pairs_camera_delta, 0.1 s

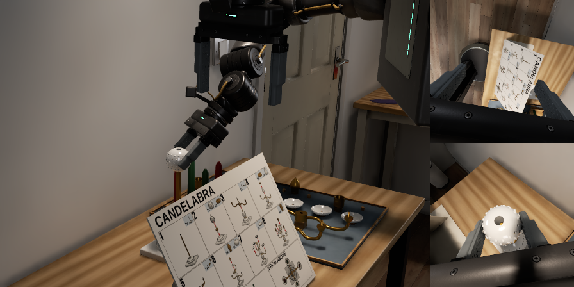R -83 36 1421, -66 75 -8, -43 -29 86, 54. L 32 -77 891, -3 95 30, -83 -19 52, 110. Camera 1507, 3 -95 -31

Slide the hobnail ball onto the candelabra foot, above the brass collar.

R: position x=+0 y=+38 z=+11 rotation rx=-0.1 ry=+0.0 rz=+0.0 grip=-10 | L: position x=+0 y=+0 z=+0
